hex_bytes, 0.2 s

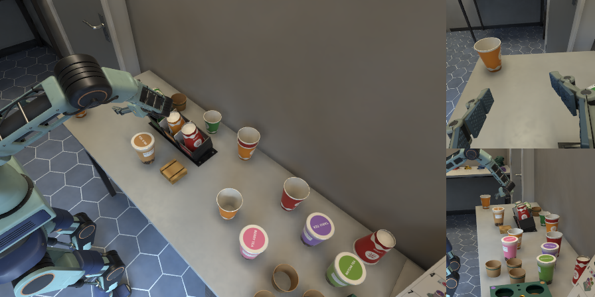R -369 743 839, -69 45 57, 57 -15 81, 93. Base. Camera 915, 5 78 63, 100 -6 0

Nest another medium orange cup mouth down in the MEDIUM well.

87D7B9A529998217B94B4800800800
